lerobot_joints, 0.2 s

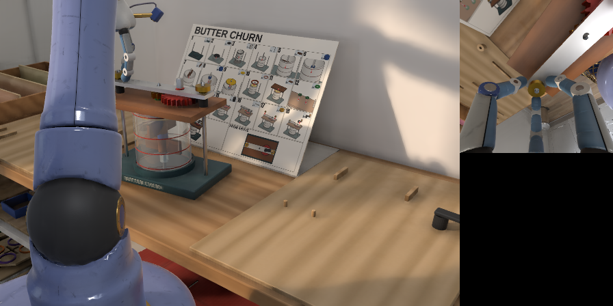R joints -41 32 9 60 -5 89 -153, 433 377 213, 0 0 -100, -94 -35 0, 36, tips 0 -26 146, 23 13 147, -23 13 146. Torso joints 469. Base. Camera -228 -477 475, 71 59 -39, 64 -77 -1
{"j1.pos": -40.5, "j2.pos": 31.6, "j3.pos": 8.6, "j4.pos": 60.3, "j5.pos": -4.6, "j6.pos": 88.6, "j7.pos": -152.8, "grip.pos": 26, "thumb_x.pos": 0.0, "thumb_y.pos": -26.3, "thumb_z.pos": 146.4, "index_x.pos": 23.1, "index_y.pos": 12.9, "index_z.pos": 147.0, "middle_x.pos": -22.5, "middle_y.pos": 12.7, "middle_z.pos": 146.3, "t1.pos": 469.2, "forward.pos": 0.0, "left.pos": 0.0, "turn_left.pos": 0.0}

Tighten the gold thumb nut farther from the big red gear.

{"j1.pos": -39.9, "j2.pos": 31.7, "j3.pos": 9.5, "j4.pos": 60.1, "j5.pos": -5.1, "j6.pos": 88.8, "j7.pos": -157.1, "grip.pos": 26, "thumb_x.pos": 0.0, "thumb_y.pos": -26.4, "thumb_z.pos": 146.3, "index_x.pos": 23.2, "index_y.pos": 12.9, "index_z.pos": 146.9, "middle_x.pos": -22.6, "middle_y.pos": 12.7, "middle_z.pos": 146.2, "t1.pos": 469.2, "forward.pos": 0.0, "left.pos": 0.0, "turn_left.pos": 0.0}
